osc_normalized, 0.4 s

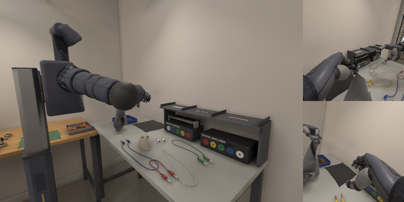R 473 -131 273, 22 58 -79, 79 38 49, 50, tips 15 14 125, 21 79 126, 4 79 125, -13 80 122, -28 81 109. L 449 138 299, 5 -75 -66, -88 28 -38, 0, tips 14 -47 124, 24 -50 126, 4 -49 126, -12 -47 122, -28 -49 109. Base. Camera -33 -955 432, 58 80 -15, 81 -59 -2

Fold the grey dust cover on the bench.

[0.000, 0.000, 0.000, 0.000, 0.000, 0.000, -0.04, 0.000, 0.000, 0.000, 0.000, 0.000, 0.000, 0.000, 0.000, 0.000, 0.000, 0.000, 0.000, 0.000, 0.000, 0.000, -0.165, -0.106, 0.103, 0.035, -0.023, -0.261, 1.00, 0.000, 0.000, 0.000, 0.000, 0.000, 0.000, 0.000, 0.000, 0.000, 0.000, 0.000, 0.000, 0.000, 0.000, 0.000, 0.000, 0.000, 0.000]
